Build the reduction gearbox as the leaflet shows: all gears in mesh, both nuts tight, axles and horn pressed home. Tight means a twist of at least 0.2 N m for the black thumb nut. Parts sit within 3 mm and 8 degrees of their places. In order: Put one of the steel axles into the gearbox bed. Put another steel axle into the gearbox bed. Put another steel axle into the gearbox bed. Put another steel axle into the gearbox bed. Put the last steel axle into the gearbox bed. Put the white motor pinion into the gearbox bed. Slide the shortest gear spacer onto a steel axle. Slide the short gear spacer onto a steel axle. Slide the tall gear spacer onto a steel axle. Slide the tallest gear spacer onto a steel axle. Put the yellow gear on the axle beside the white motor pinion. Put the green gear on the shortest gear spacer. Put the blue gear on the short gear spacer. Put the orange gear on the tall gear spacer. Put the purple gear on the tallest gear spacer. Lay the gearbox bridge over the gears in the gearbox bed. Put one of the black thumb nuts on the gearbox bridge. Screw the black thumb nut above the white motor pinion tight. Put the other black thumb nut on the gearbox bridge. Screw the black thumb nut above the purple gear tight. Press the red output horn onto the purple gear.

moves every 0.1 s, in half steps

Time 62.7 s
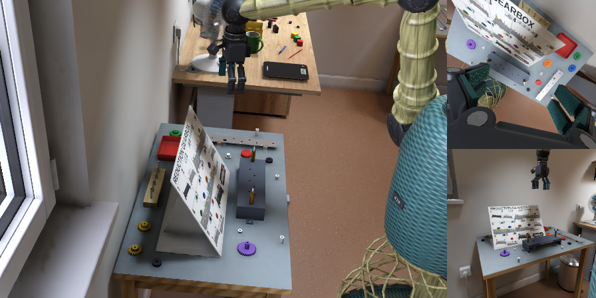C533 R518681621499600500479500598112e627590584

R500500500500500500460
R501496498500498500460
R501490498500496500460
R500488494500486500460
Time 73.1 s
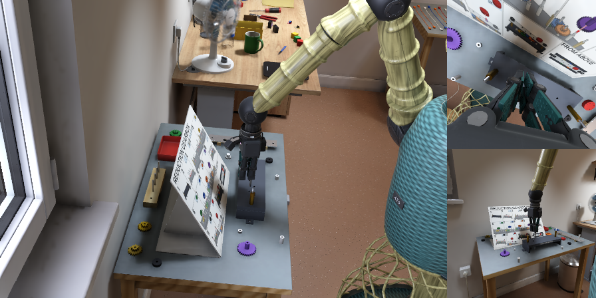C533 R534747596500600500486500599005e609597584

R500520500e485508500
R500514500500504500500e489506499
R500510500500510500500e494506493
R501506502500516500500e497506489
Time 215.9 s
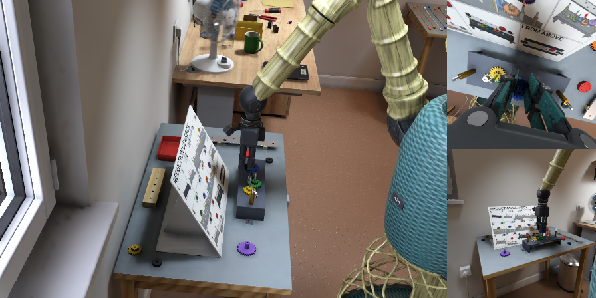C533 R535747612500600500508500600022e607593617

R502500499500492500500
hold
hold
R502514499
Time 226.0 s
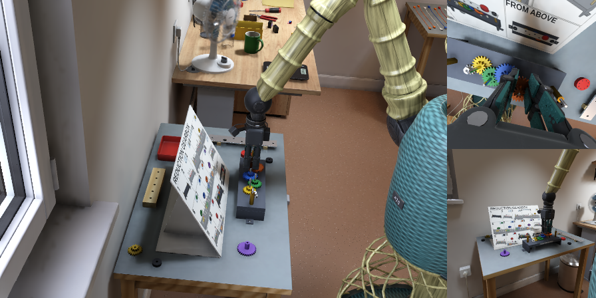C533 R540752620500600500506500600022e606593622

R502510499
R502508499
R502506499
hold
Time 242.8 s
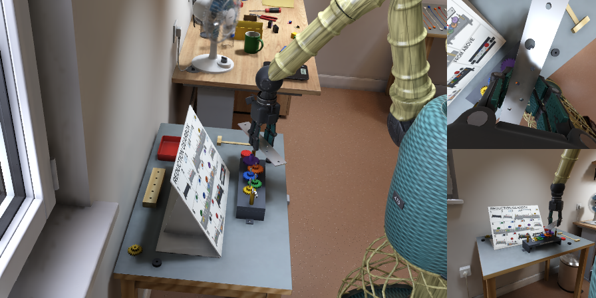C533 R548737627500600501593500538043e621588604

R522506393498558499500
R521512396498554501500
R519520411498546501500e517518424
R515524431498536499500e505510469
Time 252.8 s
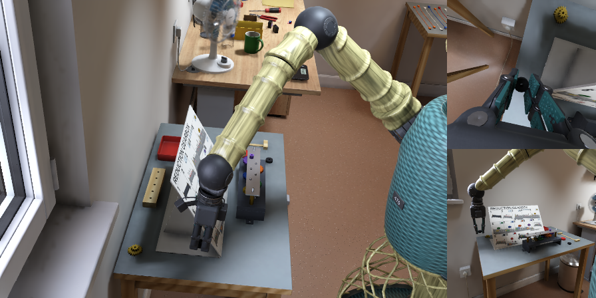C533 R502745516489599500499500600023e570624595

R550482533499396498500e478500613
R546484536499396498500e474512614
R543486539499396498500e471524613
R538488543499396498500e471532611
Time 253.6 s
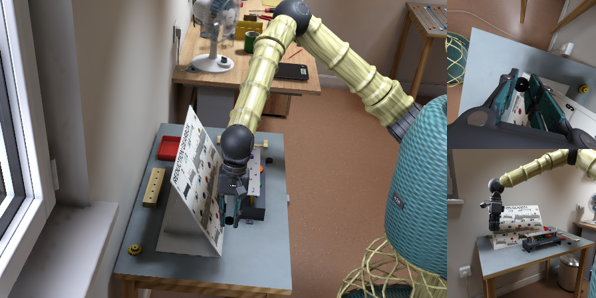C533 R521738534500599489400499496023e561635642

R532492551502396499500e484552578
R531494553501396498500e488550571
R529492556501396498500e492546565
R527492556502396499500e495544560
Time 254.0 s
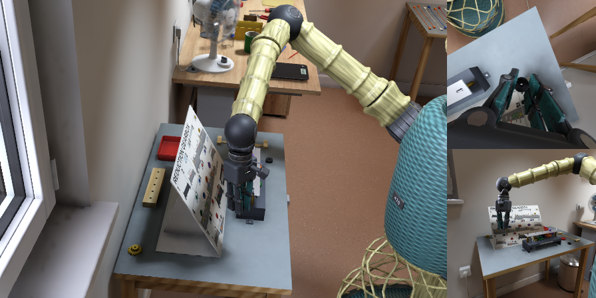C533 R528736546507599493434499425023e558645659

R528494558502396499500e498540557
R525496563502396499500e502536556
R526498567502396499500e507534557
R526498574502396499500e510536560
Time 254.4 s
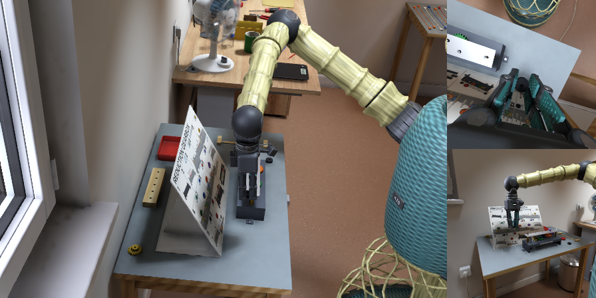C533 R534735560509600500507499400023e559653672

R526502578502396499500e515534562
R523508583503404497500e520532565
R520512580504418499500e523532564
R512514559502450499500
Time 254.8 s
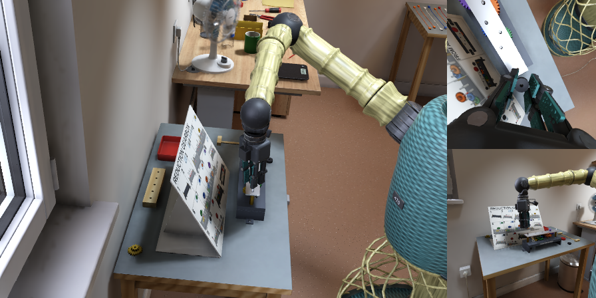C533 R539737577507600506568500426023e564661687

R507512536
R503508516
hold
R500500500
hold
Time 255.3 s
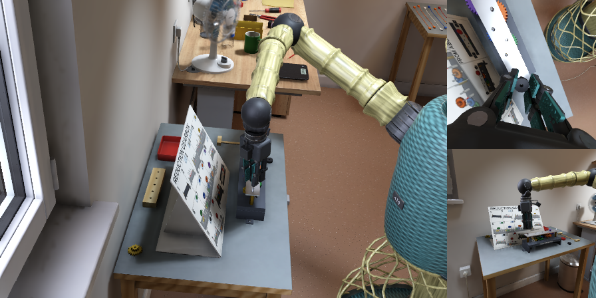C533 R539738581507599507570500428023e566663691

R500502500
R502512499495500506500
R502520499490500509500
R502520501490500509500
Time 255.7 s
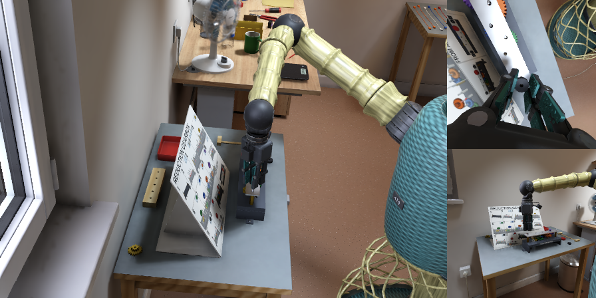C533 R539741581503600503570500428023e567664693

R502516501492500509500
R502512499495506506500
R500506500498514501500
R499506498500518500500
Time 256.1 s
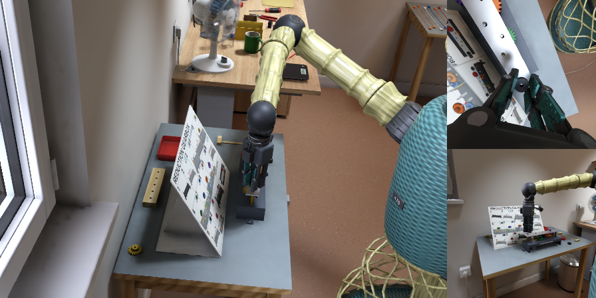C533 R539744581500600500565500424023e568665696

R499506498500518500500e498504501
R502504499500518500500
R501504502500518500500
R500504500500512500500
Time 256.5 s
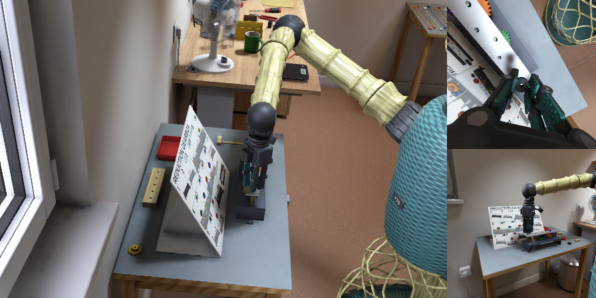C533 R539745581500600500554500416023e568666696

hold
hold
R501508498
R501516498
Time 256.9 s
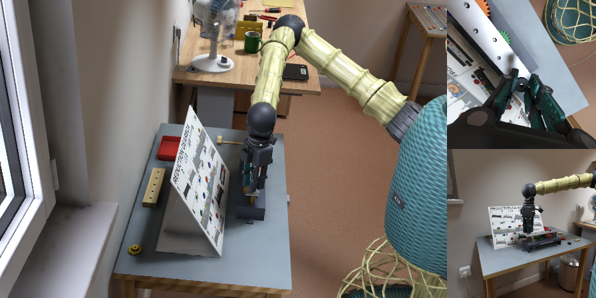C533 R539745581500600500553500415023e568665696

hold
hold
hold
R500498500
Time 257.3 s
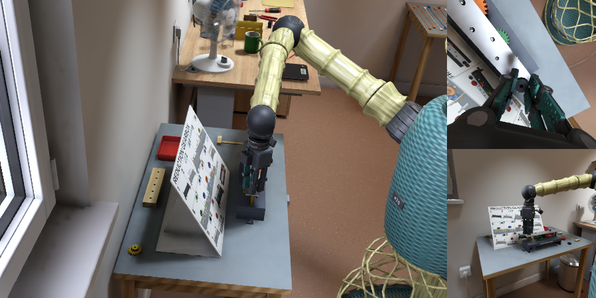C533 R539747581500600500553500415023e568666695

R500500500500506500490
R500500500500538500500e501494498
R499500498500574500500
R499498498500594500500e503484495
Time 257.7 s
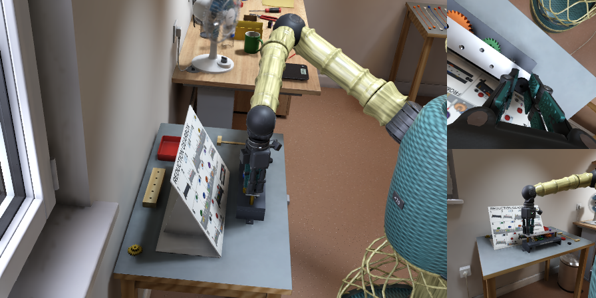C533 R539747581500600500517500402022e568664695

R500498500500600500500
R500500500500602500500e505482494
R499500498502604499500
R499500498502604499500e504480493
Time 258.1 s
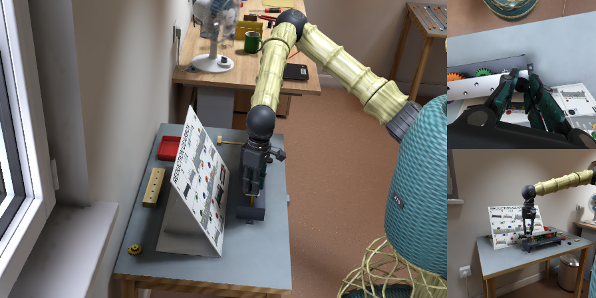C533 R539747581500600500442500418022e569660694

R500500500500604500500
R500498500500604500500
R500498500500604500500e508474491
R499498498500602500500
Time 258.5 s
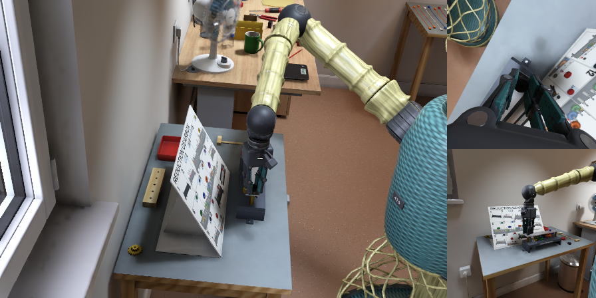C533 R539747581500600500401500484022e571655692

R500500500500602500500e507474489
R500500500502604499500
R499500498502604499500e506472486
R499498498500604500500
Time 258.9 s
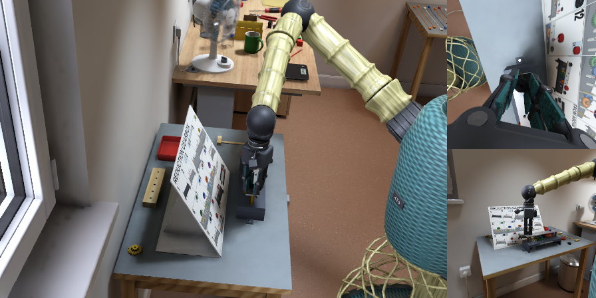C533 R539747581500600500419500559022e572649689

R500500500500604500500e511470486
R500498500500604500500
R499500498500602500500e513464479
R501498498500602500500e513464479
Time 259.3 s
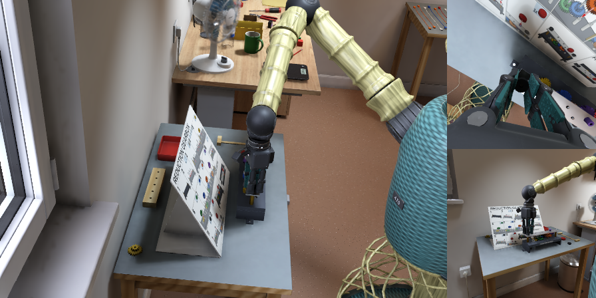C533 R539747581500600500485500599022e575641685

R500498500500604500500
R500500500500604500500e515458473
R501500498500606500500e514460471
R502500499502608499500
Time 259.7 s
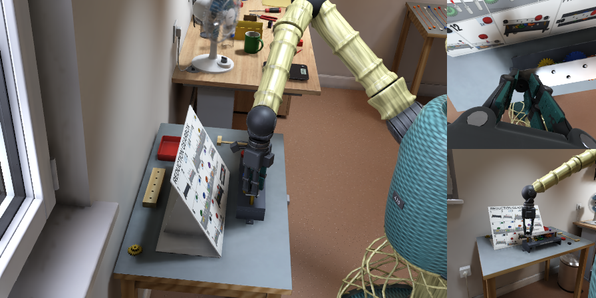C533 R539747581500600500562500579022e578632679

R500498500499608498500e520452461
R499498498500606500500e520456463
R500500500500600500500
R502500499500586500500e521458458
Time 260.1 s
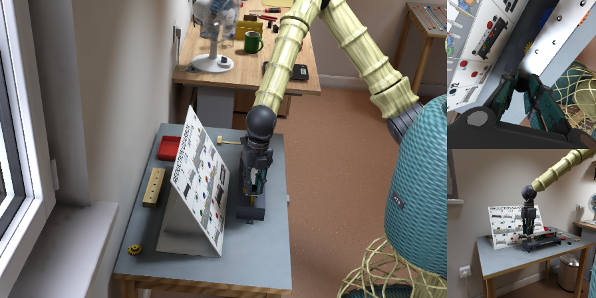C533 R539747581500600500599500512022e583621670

R501498498500550500500
hold
hold
hold
hold
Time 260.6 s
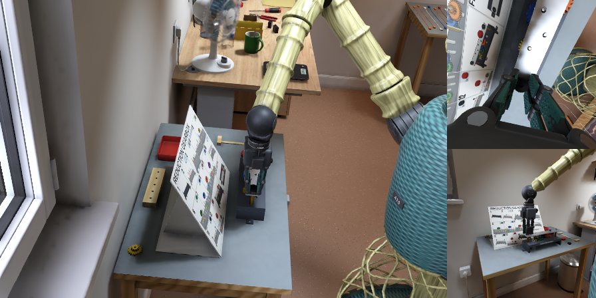C533 R539747581500600500600500499022e584618667

R500500500500500500511
hold
hold
hold
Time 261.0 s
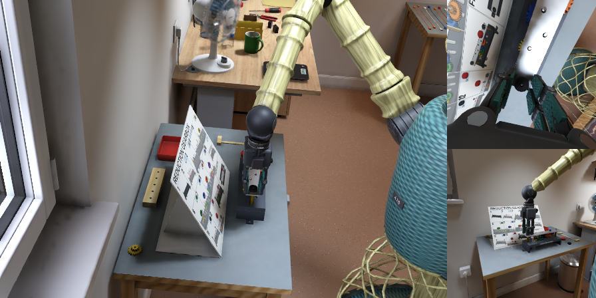C533 R539747581500600500600500499033e584618667

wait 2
R500502500
R500504500500476500500
R501502498500438500500e482532530
R500500500500410500500e478548544
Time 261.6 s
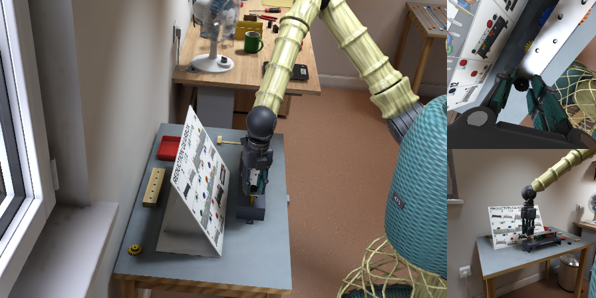C533 R539747581500600500598500521033e582621670

R499500502500398500500e476552547
R500500500500392500500e478552544
R501500498501392502500e480550539
R499500498500394500500
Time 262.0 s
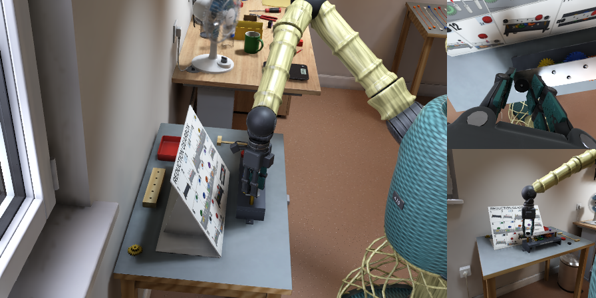C533 R539748581500600500553500585033e578633679

R500500500500394500500e484544530
R500500500498396501500
R502500499500398500500e485540525
R502500499500396500500
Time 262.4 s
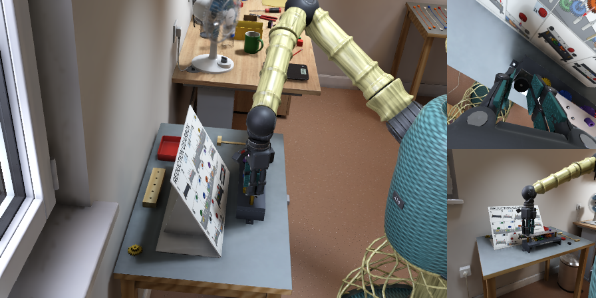C533 R539747581500600500466500594033e574642685

R499500498500396500500e487536521
R500500500500398500500
R500500500500396500500e490532516
R499500498499396502500
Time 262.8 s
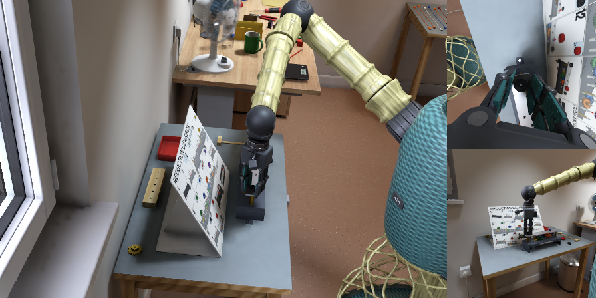C533 R539748581500600500414500550033e572649689

R500500500498398501500e494528514
R502498499500396500500e491532513
R500500500501396502500
R499500498501396502500e492526509
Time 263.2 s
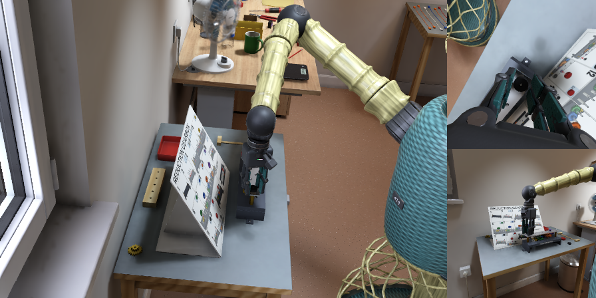C533 R539748581500600500407500464033e570655692

R502500499500396500500
R500500500500398500500e492526509
R500500500500398500500
R500500500500396500500e494522508
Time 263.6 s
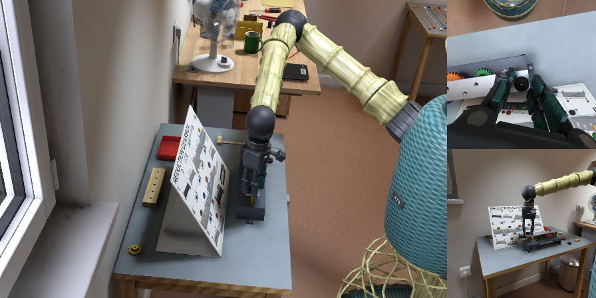C533 R539748581500600500460500408033e569661694

R501500498500396500500
R502500499500396500500e495520506
R500500500500400500500
R500500500498408501500e496522507
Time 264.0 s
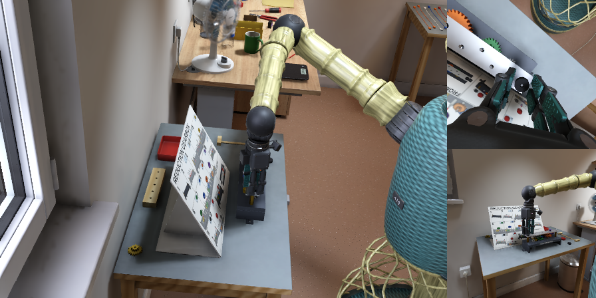C533 R539748581500600500536500407033e568665695

R499498498498436501500
R500500500500474500500
hold
R501500498500500500467
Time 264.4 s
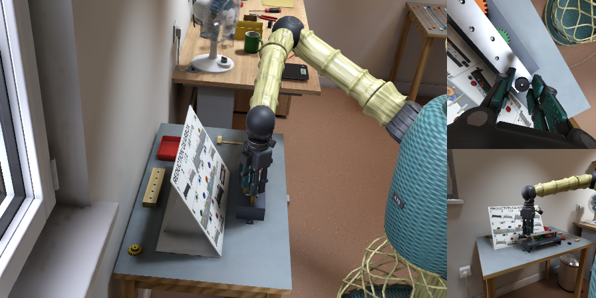C533 R539748581500600500554500416033e567667696

hold
R500500500
hold
R500500500501502502500
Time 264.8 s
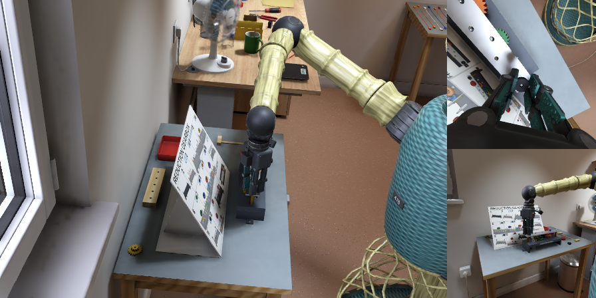C533 R539748581500600500554500416023e567667696

R500500500501528502500
R500500500500566500500e503492497
R500500500500590500500
R500500500500600500500e505482494
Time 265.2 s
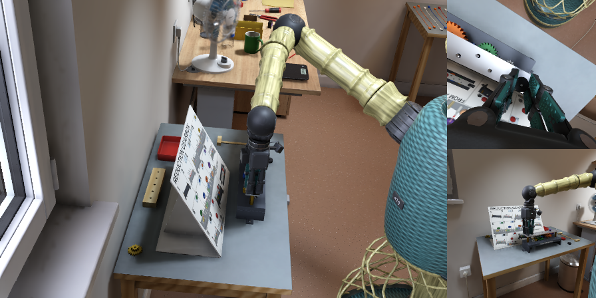C533 R539748581500600500504500400022e568664695

R500500500501604498500
R500500500499604498500e504480493
R499498498500602500500
R499498498502602499500e503478491
